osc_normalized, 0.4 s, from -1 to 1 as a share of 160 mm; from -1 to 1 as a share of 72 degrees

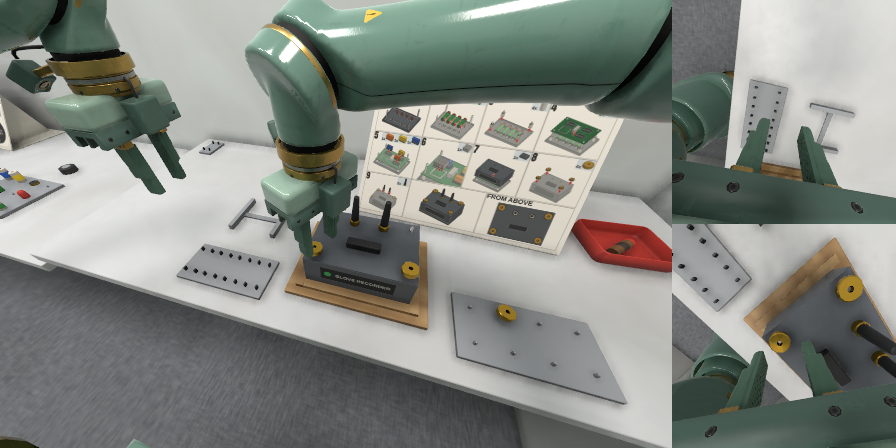R 443 108 934, 0 0 -100, 89 -45 0, 39. L 449 353 992, 0 0 -100, 100 0 0, 32. Base. Camera 236 23 1184, 68 19 -70, 27 -96 0

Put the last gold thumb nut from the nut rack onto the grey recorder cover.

[0.003, -0.357, 0.053, 0.001, -0.003, 0.036, 0.29, 0.000, 0.000, 0.000, 0.000, 0.000, 0.000, 0.41, 0.000, 0.000, 0.000]
